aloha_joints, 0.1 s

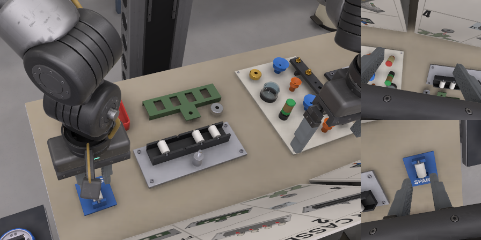R joints 81 35 -113 80 -61 -2 -48, 546 -326 65, -1 0 -100, 8 -100 0, 29. L joints 46 -15 -17 64 7 -112 16, 632 44 178, 0 0 -100, 0 -100 0, 110. Torso joints 892. Camera 856 -351 635, -54 29 -79, 33 94 12
[0.811, -0.261, -0.300, 1.115, 0.115, -1.959, 0.286, 1.00, 1.418, 0.616, -1.979, 1.404, -1.065, -0.038, -0.846, 0.26, 0.892]

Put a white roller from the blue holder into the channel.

[0.810, -0.261, -0.301, 1.118, 0.115, -1.961, 0.287, 1.00, 1.408, 0.602, -1.983, 1.366, -1.051, -0.034, -0.866, 0.26, 0.892]
